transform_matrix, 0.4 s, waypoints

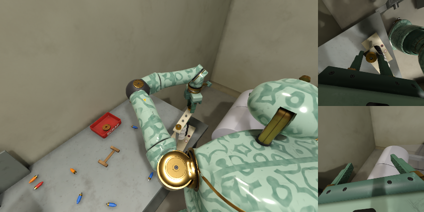R 520 -342 1007, 92 -20 -34, -21 -98 2, 110. L 491 72 981, 0 1 -100, -100 -8 0, 43. Base. Camera -115 312 1594, 72 -8 -69, -11 -99 1
right matrix: 0.340 -0.207 0.917 0.520 -0.049 -0.978 -0.203 -0.342 0.939 0.024 -0.343 1.007; gripper: 0.110
left matrix: 0.084 -0.996 -0.001 0.491 -0.996 -0.084 0.006 0.072 -0.006 0.000 -1.000 0.981; gripper: 0.043
base: 0.000 0.000 0.000

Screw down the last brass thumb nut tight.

right matrix: 0.338 -0.207 0.918 0.520 -0.047 -0.978 -0.203 -0.342 0.940 0.026 -0.340 1.007
left matrix: 0.859 -0.511 -0.005 0.490 -0.511 -0.859 0.000 0.072 -0.004 0.003 -1.000 0.980
